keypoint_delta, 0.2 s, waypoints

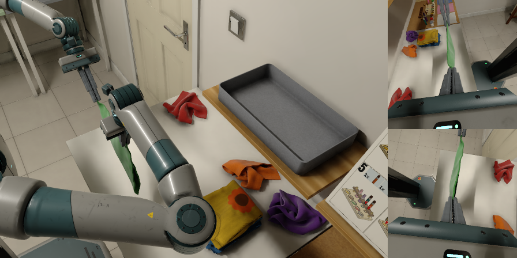R -215 799 704, -20 93 31, 84 0 54, 3. L -344 802 908, 36 75 -56, -84 0 -54, 2. Base. Camera 1115, 0 73 69, 100 0 0

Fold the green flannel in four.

R498497504512506489504506485 L502494498497510513489511508 B500501500
